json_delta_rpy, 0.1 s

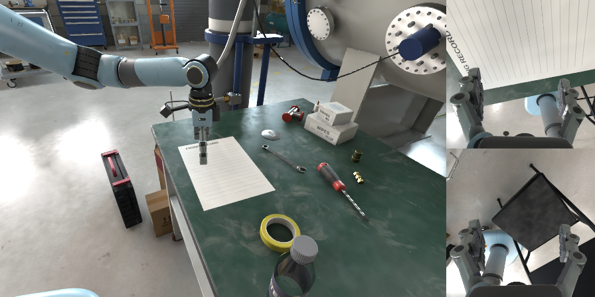R 628 -241 829, 0 0 -100, 0 -100 0, 104. L 413 537 826, 0 -1 -100, 46 -89 1, 104. Camera 652 45 1222, -27 77 -58, 94 35 3

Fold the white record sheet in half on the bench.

{"left": {"position": {"x": 11.3, "y": 6.6, "z": -4.0}, "rotation": {"roll": 0.0, "pitch": -0.1, "yaw": 3.1}}}
